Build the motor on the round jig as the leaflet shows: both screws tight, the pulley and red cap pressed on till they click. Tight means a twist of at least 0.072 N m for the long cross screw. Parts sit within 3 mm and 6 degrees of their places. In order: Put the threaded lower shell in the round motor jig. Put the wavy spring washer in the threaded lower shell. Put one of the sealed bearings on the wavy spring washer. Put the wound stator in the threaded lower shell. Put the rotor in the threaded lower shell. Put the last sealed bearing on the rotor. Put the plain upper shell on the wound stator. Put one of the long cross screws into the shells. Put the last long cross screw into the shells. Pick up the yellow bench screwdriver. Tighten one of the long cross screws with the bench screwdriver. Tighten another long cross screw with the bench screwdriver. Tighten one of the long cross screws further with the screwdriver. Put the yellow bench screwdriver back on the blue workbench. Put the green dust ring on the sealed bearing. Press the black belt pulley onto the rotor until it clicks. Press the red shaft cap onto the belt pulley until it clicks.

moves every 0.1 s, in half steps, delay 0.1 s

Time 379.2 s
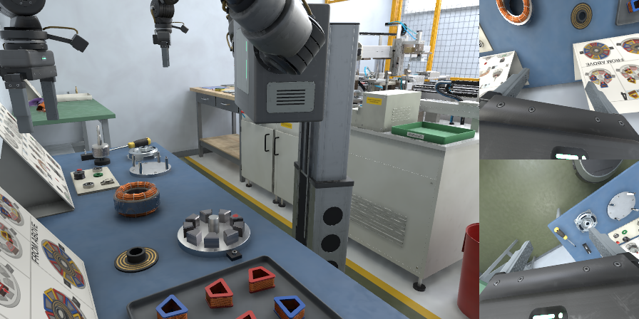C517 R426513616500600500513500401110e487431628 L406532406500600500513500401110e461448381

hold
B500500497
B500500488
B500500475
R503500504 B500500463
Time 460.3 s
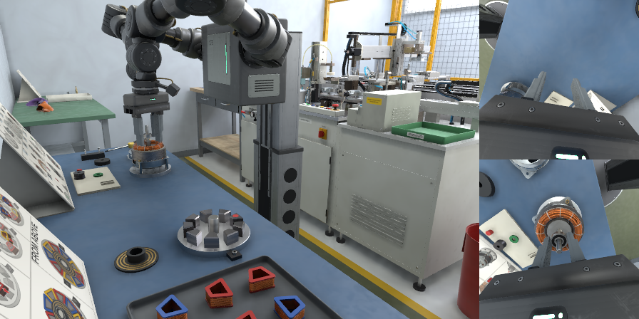C517 R421568533500600500597500524030e392473581 L439558472499600500437499422050e479468432

R500526500
R500524500
hold
hold
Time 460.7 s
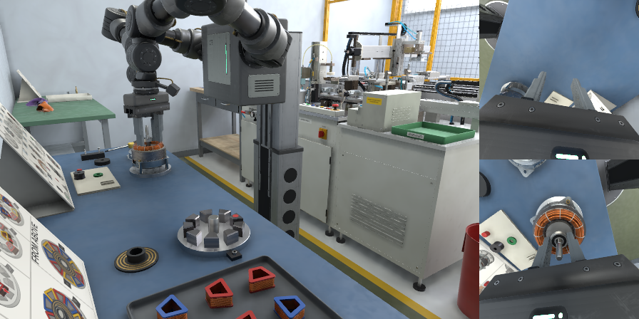C517 R421571533500600500597500524030e392476580 L439558472499600500437499422050e479468432

R501500503
R499500502500500500514
hold
hold
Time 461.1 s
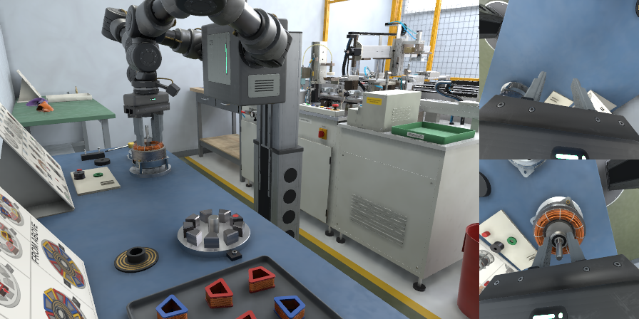C517 R421571533500600500597500524039e392476580 L439558472499600500437499422050e479468432

hold
hold
hold
R500472500e504472505
R500442500
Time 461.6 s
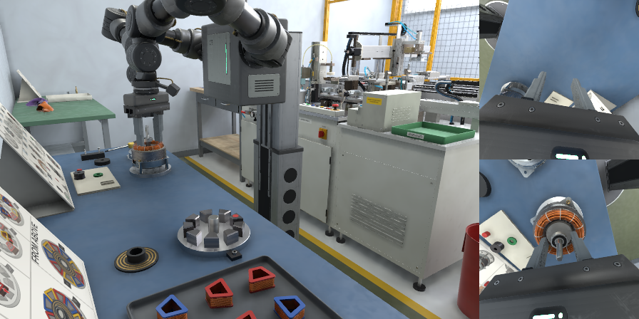C517 R421571533500600500597500524044e392476580 L439558472499600500437499422050e479468432

R500414504
R497408514500494500506
R486438540500466500500
R473482569502438501500
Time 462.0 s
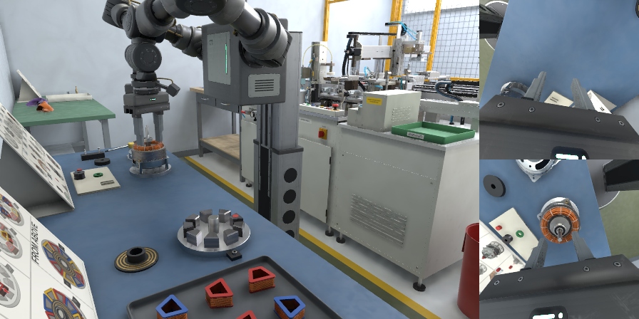C517 R421555535500600500596500528050e393465584 L439558472499600500437499422050e479468432

R468528585503426499500e466502566
R467554586501428498500e463522564
R470568584501432498500
R471570582500434500500
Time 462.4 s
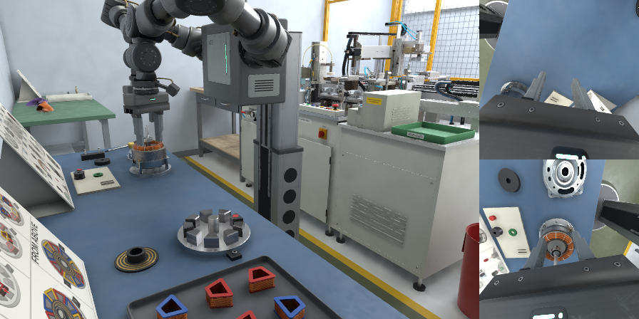C517 R414561551500600500572500570050e387464597 L438558472499600500437499422050e479468432

R472570580500434500500
R472572580500434500500
R471570577500436500500
R473564574500440500500
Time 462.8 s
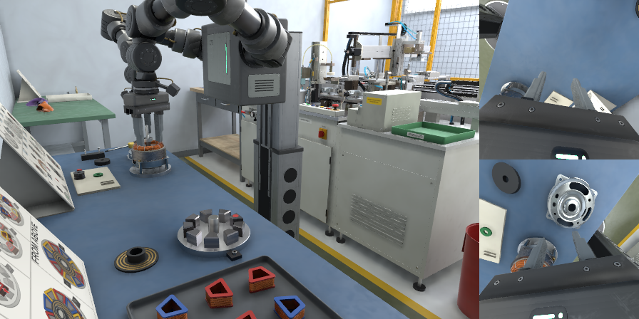C517 R409575567500600500534500594050e380474609 L439558472499600500437499422050e479468432

R478552561500450500500e484536553
R484538544500464500500
R491520522499480502500
hold
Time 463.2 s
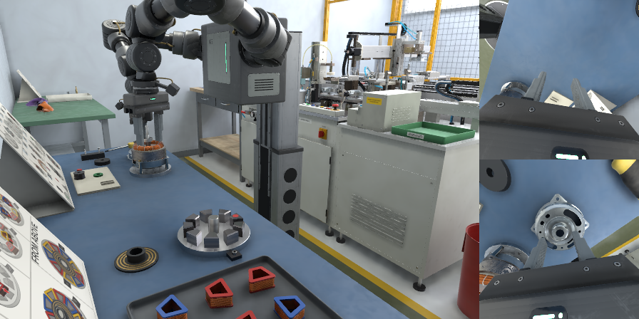C517 R405585578501600500503500600050e376482620 L439558472499600499437499422050e479468432

hold
hold
hold
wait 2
R501512498
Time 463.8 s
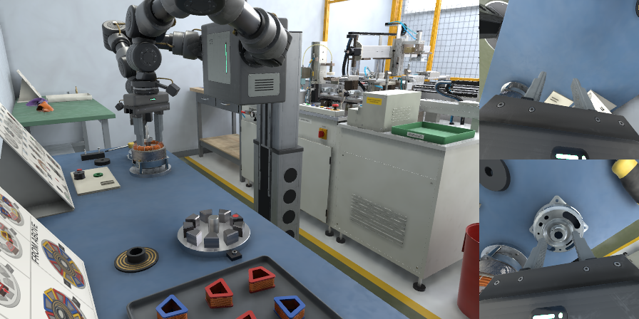C517 R404585579500600500502500600050e376483621 L439558472499600500437499422050e479468432

R501522498
R501528498
R501524498
R500516500
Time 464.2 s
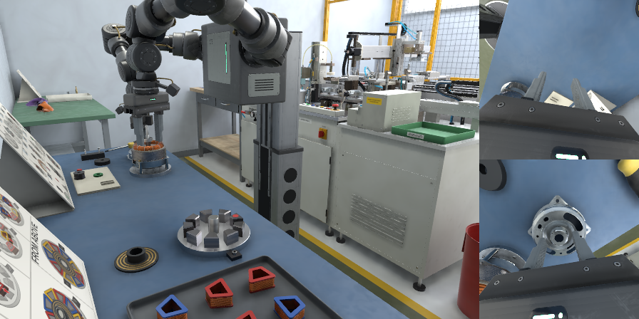C517 R405590578500600500502500600050e376487620 L439558472499600500437499422050e479468432

hold
R500500500
hold
R502500501500500500460
R500500500500500500460
R500500500500500500460
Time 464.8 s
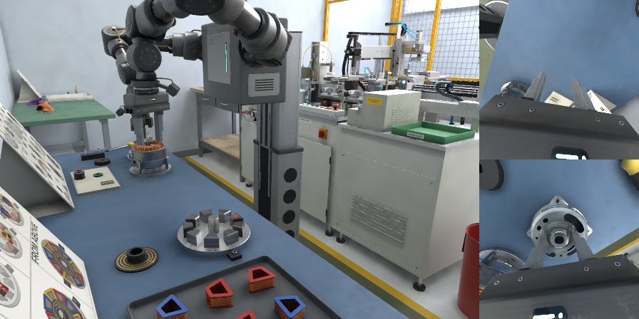C517 R405591578500600500502500600050e376488620 L439558472499600500437499422050e479468432

R500500500500500500460
R500498500500500500490
R500498500500500500490
R500500500500500500490
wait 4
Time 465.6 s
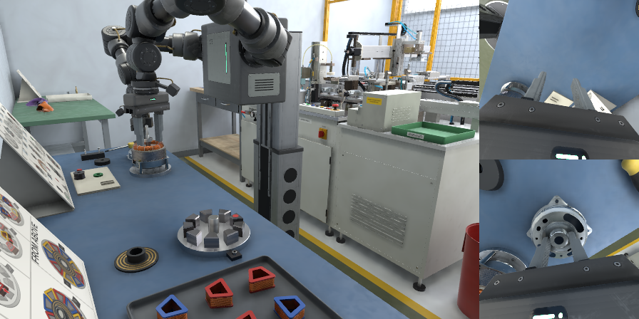C517 R404591578500600500502500600037e376488620 L439558472499600500437499422050e479468432

R499472497
R497444492500504500500
R493430478500522500500
R488434467502542501500
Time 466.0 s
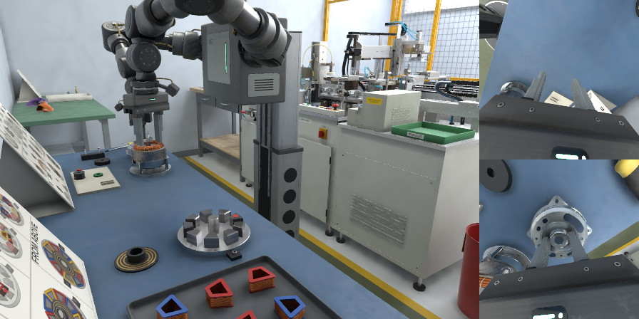C517 R404582576500600500507500600037e376481620 L438558472499600500437499422050e479468432

R482440452500556500500e515446476
R477444443500562500500e515454472
R477448441500564500500e514466469
R476448442500564500500e514470469
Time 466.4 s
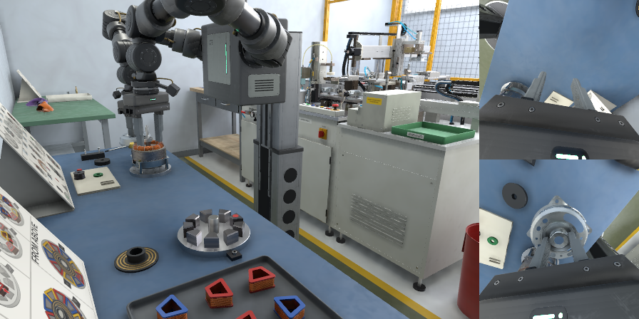C517 R400572567500600500542500591037e378474617 L439558472499600500437499422050e479468432

R477450443500564500500e514474469
R477450443500564500500e517472468
R478452442500566500500
R477452441499566502500
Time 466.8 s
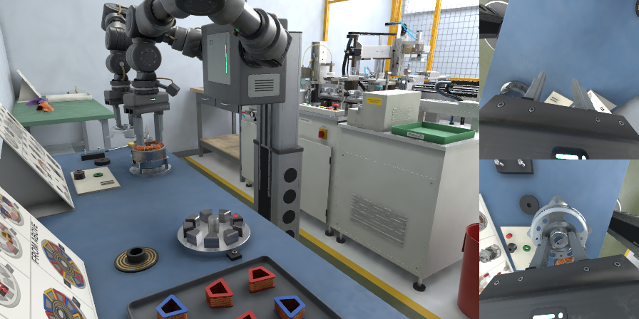C517 R396562556501600501577499563037e381468610 L439558472499600499437499422050e479468432

R476454442499566502500
R477456443500564500500e522474457
R478456446500562500500e529462457
R480458447499558502500
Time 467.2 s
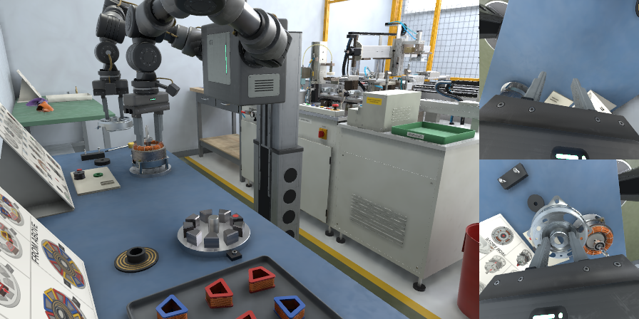C517 R390552543501600501598499517037e386462600 L438558472499600499437499422050e479468432

R484466456499548502500
R489476469500534500500
R492486485500520500500
R496494495
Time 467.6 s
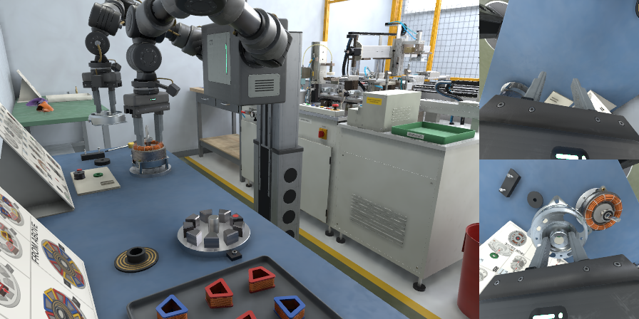C517 R388547536500600501600500492037e389460596 L439558472499600500437499422050e479468432

hold
hold
hold
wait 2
R528498499e512482495
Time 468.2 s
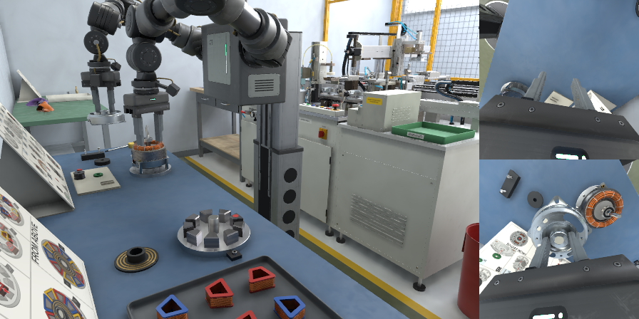C517 R388547536500600501600500491037e389460595 L439558472499600500437499422050e479468432

R558496496e516474490
R584494494e517478484
R595494490e515488481
R598496492500502500500e517492475
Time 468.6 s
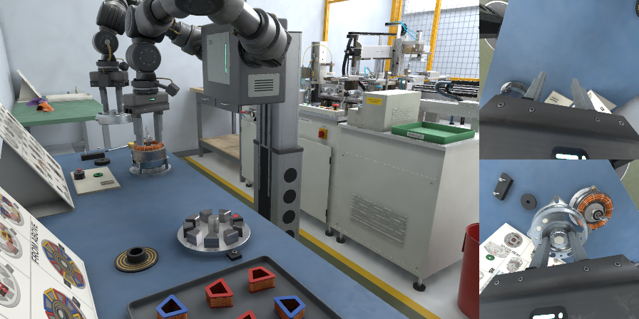C517 R397547535500600500600500491037e392457593 L438558472499600500437499422050e479468432

R596498493e519494472
R587508493
R573522495
R544542498
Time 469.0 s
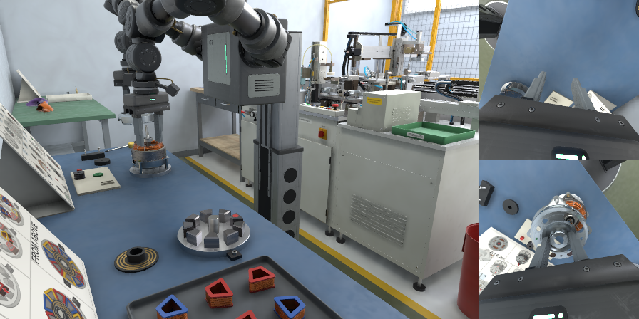C517 R418548533499600500599501490037e396457586 L439558472499600500437499422050e479468432

R519556498
R502558501
R497552501
R500546500
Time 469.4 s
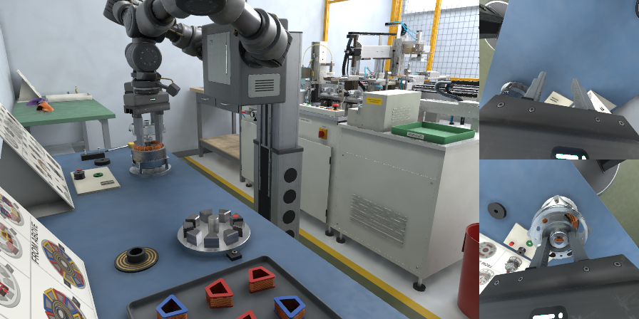C517 R422557533500600501599500490037e395463582 L439558472499600500437499422050e479468432

R502538501
R502524501
hold
hold
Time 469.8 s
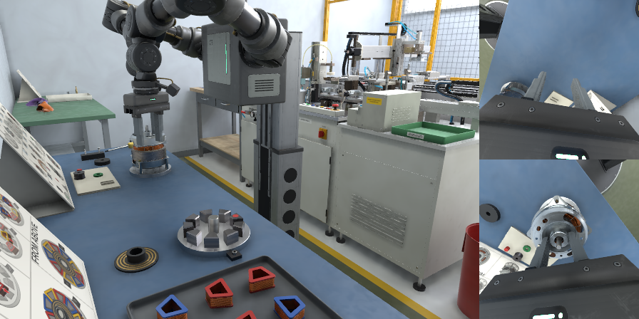C517 R422565533500600501599500490037e394469581 L439558472499600500437499422050e479468432

hold
hold
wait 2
R500508500498502499500e501502498
R501518498
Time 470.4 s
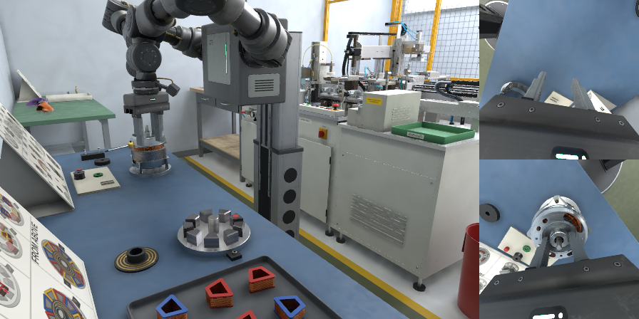C517 R422565533500600500599500490037e394469581 L439558472499600500437499422050e479468432

R500524500500502500500
R500522500
R500512500
R502504501
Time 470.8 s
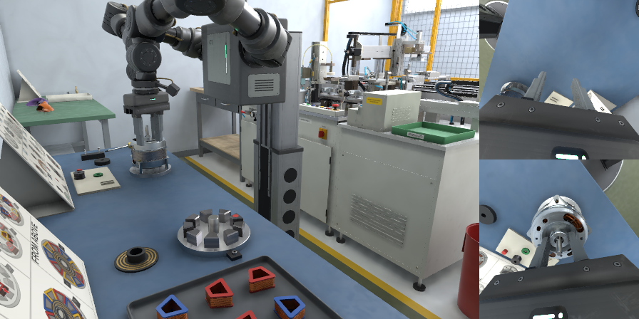C517 R421569533500600500599500488037e393472580 L439558472499600500437499422050e479468432

R502502501
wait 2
R500500500
R500500500500500500513
hold
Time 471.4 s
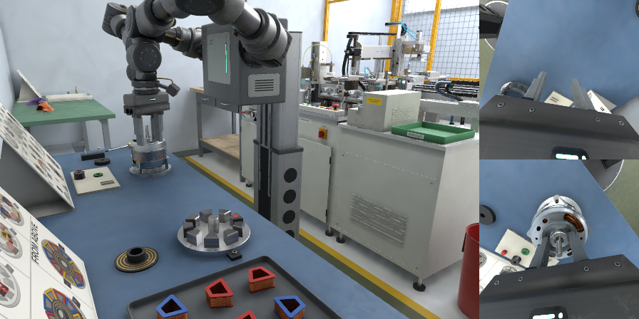C517 R421570533500600500599500488037e393472580 L439558472499600500437499422050e479468432

hold
hold
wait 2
R502472501
R499444502500500500474
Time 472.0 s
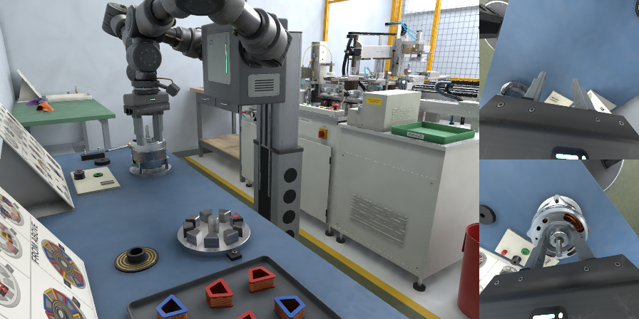C517 R422568533500600500599500489050e394471580 L439558472499600500437499422050e479468432

R495418504
R487414511500504500500e504436536
R462442530500518500500e489454553
R436486550501532498500
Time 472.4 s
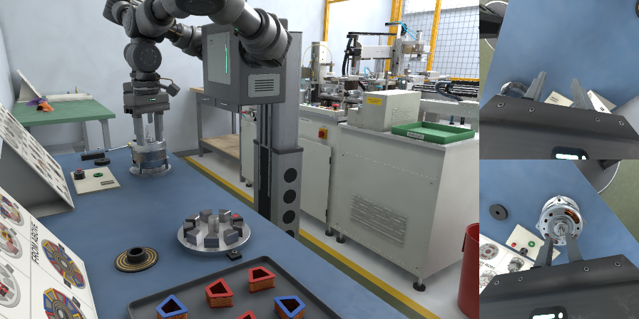C517 R420554534500600500599500486024e394462584 L439558472499600500437499422050e479468432

R419522562501540498500
R416540562500538500500
R419546562500536500500
R424546560500536500500
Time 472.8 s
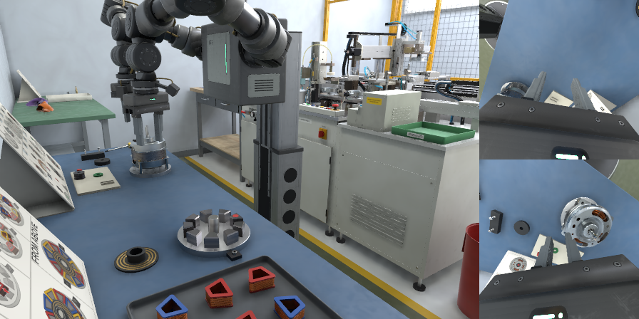C517 R402559548501600500591499459024e385466601 L438558472499600500437499422050e479468432

R424546560500536500500e471534566
R423548562502536501500
R421548561499536502500
R422546559499536502500
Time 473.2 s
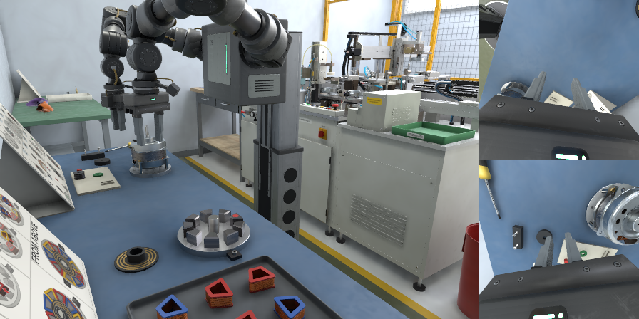C517 R389568558501600500580500440024e380471611 L439558472499600500437499422050e480468432

R422546559500536500500
R424546560500536500500
R428546557500534500500e490530549
R432542553501532503500
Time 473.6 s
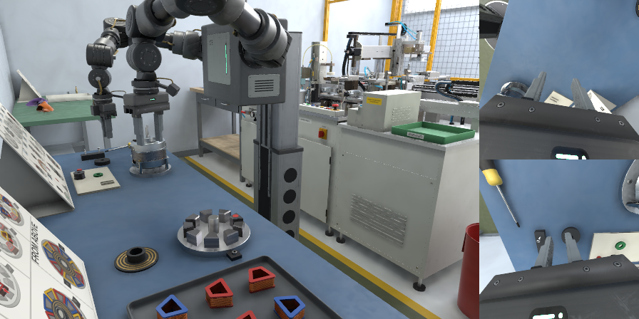C517 R371578571501600500560499420024e376481626 L439558472499600500437499422050e479468432

R445532541501526503500
R462522530499518502500
R481510515500510500500
hold
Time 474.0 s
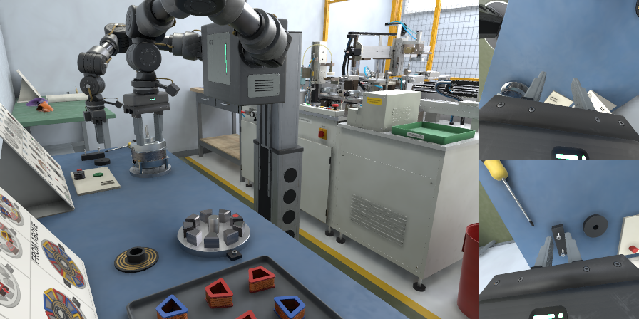C517 R363583578500600500549499413024e375484630 L438558472499600500437499422050e479468432

hold
hold
R500500500
hold
hold
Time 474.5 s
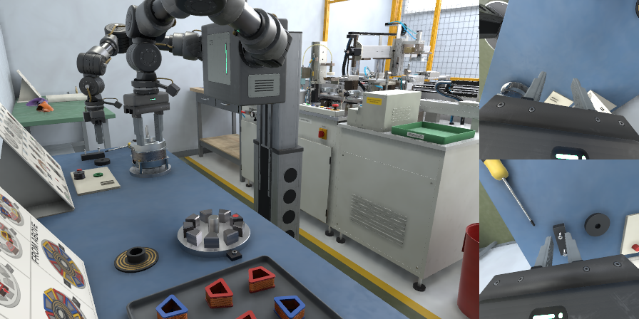C517 R363583578500600500548500412024e375485630 L439558472499600500437499422050e479468432

R499514497
R499526497500498500500
R499534497
R499530497
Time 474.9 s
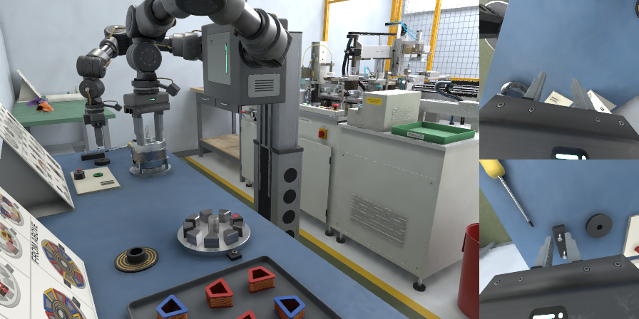C517 R363588578500600500549500413024e375488629 L439558472499600500437499422050e479468432

R499518497
R500506500
hold
R500498500499500502476
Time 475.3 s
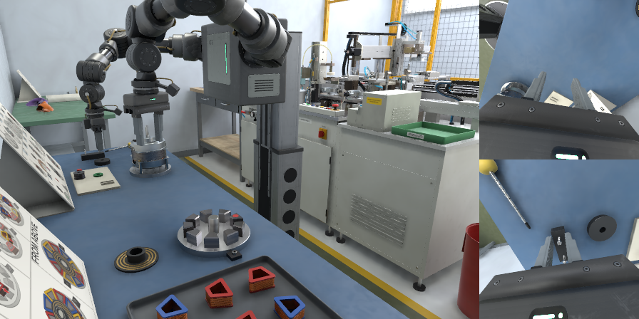C517 R362590577500600500549500413024e375490628 L439558472499600500437499422050e479468432

R500500500
R500500500500500500500
hold
hold
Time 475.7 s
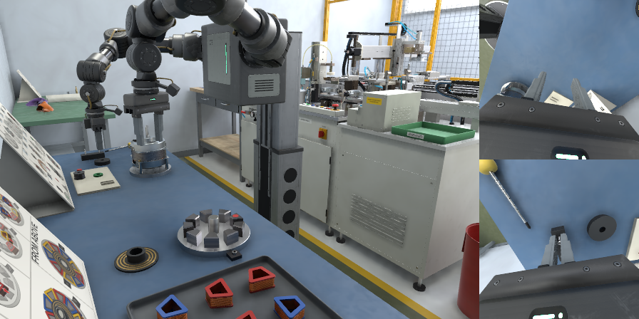C517 R362590577500600500549500413008e375490629 L439558472499600500437499422050e479468432

hold
R502474501
R508448497500498500500
R530432486500488500500e505448503
R558436476500478500500e507446490
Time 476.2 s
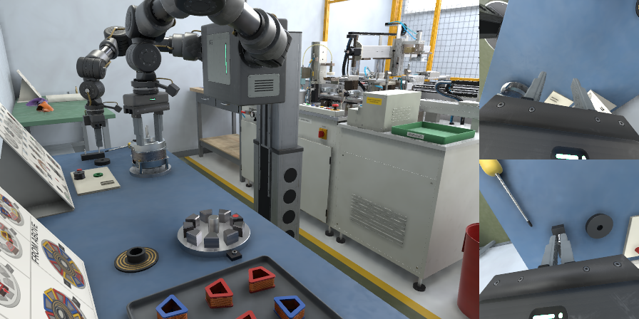C517 R363585577500600500549500413008e375487630 L438558472499600500437499422050e479468432

R580446467500470500500
R591456459501468498500
R594464458501466498500
R593466460501466498500
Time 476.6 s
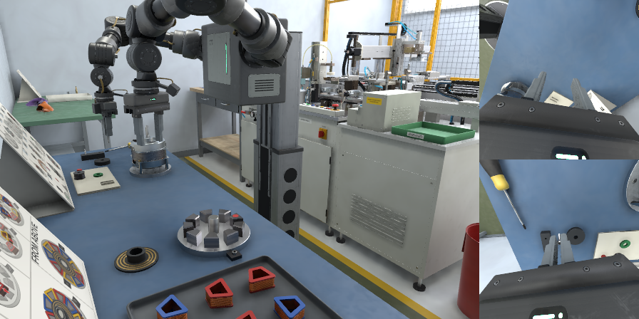C517 R377574571499600499564500423008e377477626 L439558472499600500437499422050e479468432

R594466461500464500500
R595464459500466500500e518464439
R595464459500466500500
R594462458501466498500
